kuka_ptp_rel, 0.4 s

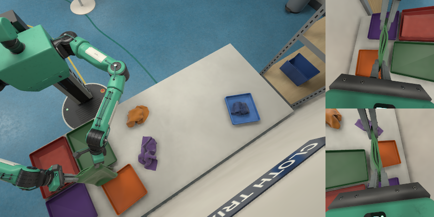R joints 96 25 -89 69 101 -61 -53, 789 -66 1053, 32 46 -83, 93 0 36, 8. L joints 97 25 -91 70 102 -60 -52, 787 56 1054, 32 -47 -82, -93 0 -36, 7. Torso joints 596. Base. Camera 1018 339 2015, -31 17 -94, 53 85 -1

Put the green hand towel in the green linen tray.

R: PTP_REL {A1 1.09, A2 4.89, A3 -1.91, A4 11.45, A5 -3.90, A6 3.58, A7 7.28}
R: GRIP(6.0)
L: PTP_REL {A1 1.95, A2 4.35, A3 -3.12, A4 10.98, A5 -3.31, A6 3.89, A7 7.24}
L: GRIP(5.8)
SET_torso({t1 -2.7})
